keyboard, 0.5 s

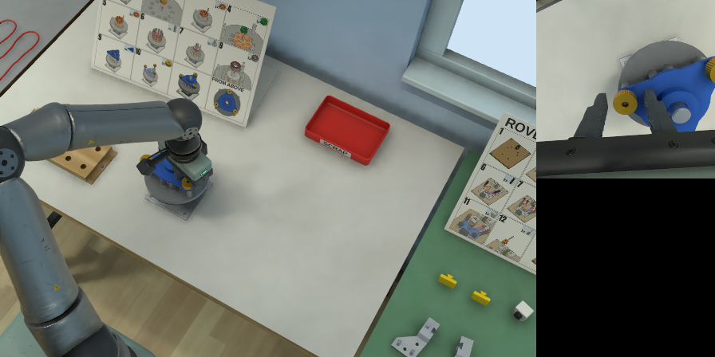R -118 1354 804, 0 100 0, -69 0 72, 43. Base. Camera 2303, 3 86 52, 100 -3 0

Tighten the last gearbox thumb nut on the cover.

> a2 r36 w2 q17
